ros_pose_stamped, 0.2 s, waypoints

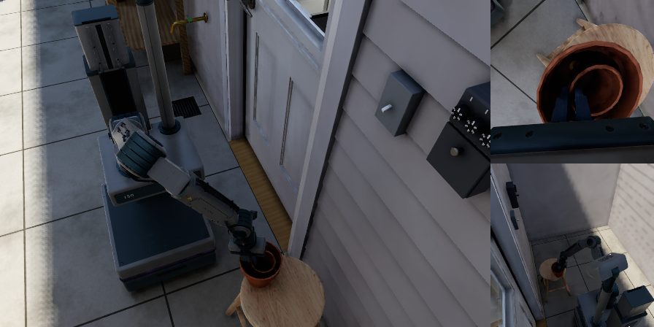R 536 268 558, 10 16 -98, 53 83 19, 7. Camera 1063 24 1735, -60 24 -76, 36 93 1
pose: {position: {x: 0.5361, y: 0.2682, z: 0.5575}, orientation: {x: 0.279, y: 0.955, z: 0.094, w: 0.027}}
gripper: {position: 0.0073}

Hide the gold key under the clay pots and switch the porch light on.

pose: {position: {x: 0.5356, y: 0.2680, z: 0.5337}, orientation: {x: 0.279, y: 0.955, z: 0.095, w: 0.028}}
gripper: {position: 0.0000}
